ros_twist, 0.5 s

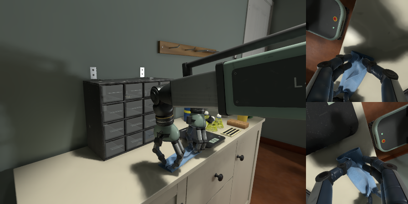R 567 -153 829, -5 12 -99, -94 33 8, 24, tips 0 -21 145, 12 20 146, -12 20 147. L 562 6 829, -5 -13 -99, 93 34 -9, 23, tips 0 21 146, 12 -19 147, -12 -19 146. Camera 216 402 1153, 72 -66 -20, -67 -74 1

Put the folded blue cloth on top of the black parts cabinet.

right_twist: {linear: {x: -0.004, y: -0.006, z: 0.041}, angular: {x: -0.07, y: 0.07, z: -0.82}}
right_gripper: {position: 0.024}
right_thumb: {thumb_x: 0.000, thumb_y: 0.000, thumb_z: 0.000}
right_index: {index_x: 0.000, index_y: 0.000, index_z: 0.000}
right_middle: {middle_x: 0.000, middle_y: 0.000, middle_z: 0.000}
left_twist: {linear: {x: -0.006, y: 0.006, z: 0.041}, angular: {x: 0.07, y: 0.07, z: 0.82}}
left_gripper: {position: 0.024}
left_thumb: {thumb_x: 0.000, thumb_y: 0.000, thumb_z: 0.000}
left_index: {index_x: 0.000, index_y: 0.000, index_z: 0.000}
left_middle: {middle_x: 0.000, middle_y: 0.000, middle_z: 0.000}
